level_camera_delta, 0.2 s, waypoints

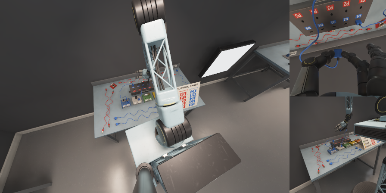R -3 799 780, -26 78 57, -96 -23 -14, 19, tips 0 -21 176, 30 95 176, 0 21 177, -30 95 176. Camera 1894, 0 85 53, 100 0 0

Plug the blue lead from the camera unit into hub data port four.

R524533520512493495485t500507497i500500500m500490496r500500500
